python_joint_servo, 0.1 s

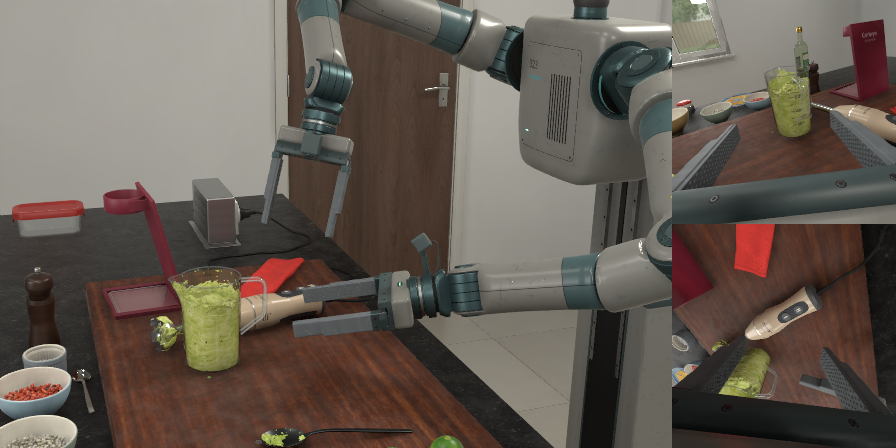R joints 113 15 -123 104 -92 45 29, 636 23 219, 29 23 -93, -86 50 -15, 105. L joints 49 59 -85 114 140 37 107, 684 233 142, 91 -38 -17, -39 -92 0, 128. Torso joints 865. Camera 1060 1477 682, -31 -91 -29, -95 32 1
right.servo_j([1.978, 0.255, -2.148, 1.822, -1.609, 0.783, 0.512])
right.gripper.move(0.105)
left.servo_j([0.863, 1.022, -1.485, 1.991, 2.445, 0.642, 1.860])
left.gripper.move(0.128)
torso.move(0.865)

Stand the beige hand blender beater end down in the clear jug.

right.servo_j([1.940, 0.222, -2.169, 1.795, -1.708, 0.780, 0.805])
left.servo_j([0.863, 1.022, -1.484, 1.991, 2.444, 0.641, 1.861])
